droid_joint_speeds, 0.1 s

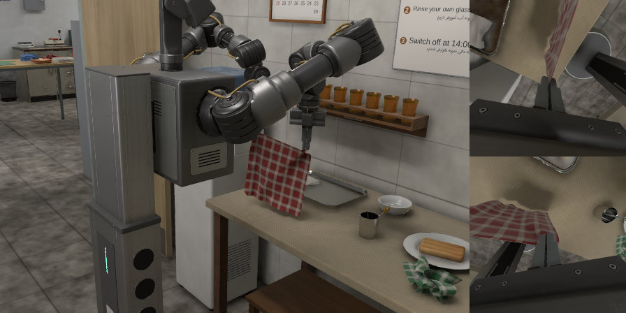R joints 120 19 -110 113 -70 22 146, 471 -134 266, 0 0 -100, 61 -79 0, 1. L joints 119 9 -104 117 -69 21 123, 421 57 266, 0 0 -100, -97 -25 0, 2. Torso joints 703. Base. Camera -636 -1086 689, 61 73 -31, 77 -64 2

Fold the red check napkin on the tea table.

[0.00, 0.00, 0.00, 0.00, 0.00, 0.00, 0.00, 1.00, 0.00, 0.00, 0.00, 0.00, 0.00, 0.00, 0.00, 0.95, 0.000, 0.000, 0.000, 0.00]
